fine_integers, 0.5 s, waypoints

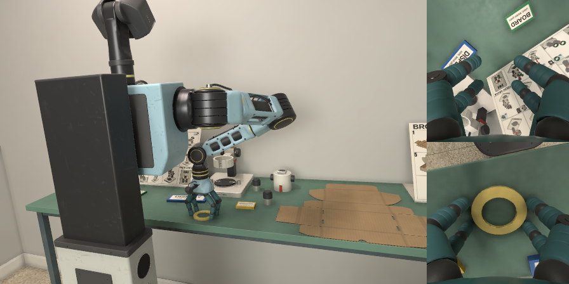R 285 -104 795, 0 0 -100, 17 98 0, 69, tips 19 -42 131, 19 42 131, -19 42 131, -19 -42 131. L 440 196 1029, 0 0 -100, 63 78 0, 39, tips 19 27 131, 19 -28 131, -19 -28 131, -19 27 131. Base. Camera -652 -505 1262, 92 34 -20, 33 -94 -7
28462,-10394,79504,2735,31292,-68,6872,1859,-4243,13076,1857,4249,13106,-1857,4249,13076,-1857,-4248,13070,43973,19597,102942,10444,29627,35,3864,1899,2697,13058,1857,-2786,13067,-1857,-2768,13083,-1857,2711,13084,0,0,0

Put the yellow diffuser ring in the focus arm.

28474,-10379,79520,2741,31275,-66,4866,1859,-3452,13086,1857,3484,13115,-1857,3542,13086,-1857,-3516,13081,43978,19600,102937,10449,29644,49,3829,1902,2685,13057,1857,-2797,13110,-1857,-2797,13082,-1857,2780,13118,8,-9,0
